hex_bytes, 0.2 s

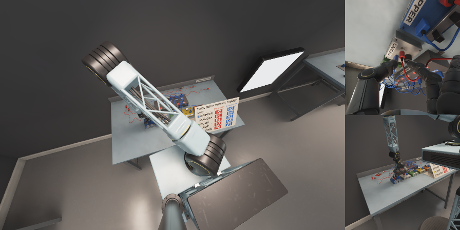R -122 939 567, 37 87 34, -68 0 73, 23, tips 0 -24 175, 30 123 158, 0 22 178, -30 124 158. Camera 1890, 0 85 53, 100 0 0

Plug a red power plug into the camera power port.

8127F9816800800800E2D8008367FD8008008008007D37FF800800800
